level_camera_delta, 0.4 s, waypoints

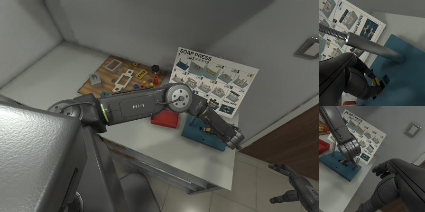R 376 503 51, -21 96 19, 31 -12 94, 81, tips 13 -10 103, 18 89 104, 3 90 105, -11 90 102, -24 88 86. L 297 703 321, -30 94 14, -38 2 -92, 6, tips 13 -24 104, 13 -50 106, 5 -37 56, -8 -34 51, -18 -33 45. Base. Camera 753, 3 83 55, 100 -4 0

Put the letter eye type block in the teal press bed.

R500500500500500500500t500500500 L495497502490503463494t501487496i503514494m500500498r499500498l500500498 B500500500
